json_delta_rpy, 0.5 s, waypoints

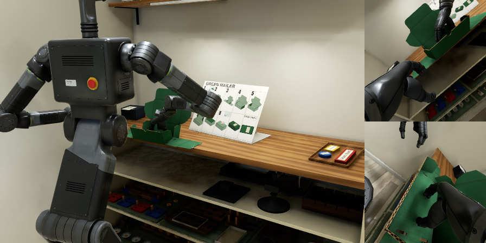R 405 -70 837, 11 -1 -99, 27 96 2, 64, tips 13 7 124, 23 86 125, 7 85 126, -10 41 65, -22 39 58. L 289 180 849, 31 -18 -93, -84 41 -36, 62, tips 20 -13 125, 24 -94 125, 7 -85 125, -9 -40 66, -21 -38 58. Base. Camera -1172 -860 1367, 89 37 -25, 38 -93 -3

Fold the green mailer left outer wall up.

{"right": {"position": {"x": -2.7, "y": -4.3, "z": -15.0}, "rotation": {"roll": -1.0, "pitch": 0.6, "yaw": -0.3}, "grip": 0.62, "thumb": {"thumb_x": 1.3, "thumb_y": 3.1, "thumb_z": 0.7}, "index": {"index_x": 0.5, "index_y": -1.6, "index_z": 0.3}, "middle": {"middle_x": -0.1, "middle_y": -1.5, "middle_z": -0.9}, "ring": {"ring_x": 0.0, "ring_y": 0.0, "ring_z": 0.2}, "little": {"little_x": 0.2, "little_y": 0.0, "little_z": 0.0}}, "left": {"position": {"x": 30.5, "y": -14.5, "z": -74.7}, "rotation": {"roll": -9.0, "pitch": -20.1, "yaw": 3.2}, "grip": 1.00, "thumb": {"thumb_x": -5.8, "thumb_y": 25.4, "thumb_z": -2.4}, "index": {"index_x": -0.4, "index_y": -12.2, "index_z": -0.7}, "middle": {"middle_x": 0.0, "middle_y": -21.0, "middle_z": 0.0}, "ring": {"ring_x": 0.0, "ring_y": -0.1, "ring_z": 0.3}, "little": {"little_x": -0.2, "little_y": -0.9, "little_z": 1.3}}, "base": {"forward": 0.2, "left": 0.7, "turn_left": 0.0}}
